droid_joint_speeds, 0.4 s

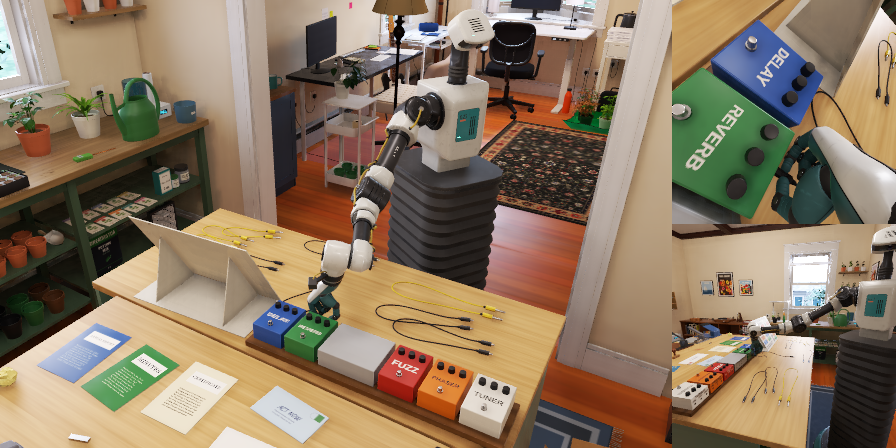R joints 34 45 43 25 -93 117, 380 -655 34, 35 24 -91, -78 -47 -42, 0, tips 18 35 106, 19 56 108, 6 45 63, -10 43 56, -22 42 51. Torso joints 430. Base. Camera 1550 -1187 1051, -79 37 -48, 43 90 0

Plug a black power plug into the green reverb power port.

[0.06, -0.01, -0.08, -0.04, 0.03, -0.03, 1.00, 0.000, 0.000, 0.000, 0.000, 0.000, 0.000, 0.000, 0.000, 0.000, 0.000, 0.000, 0.000, 0.000, 0.000, 0.000, 0.000, 0.000, 0.000, 0.000]
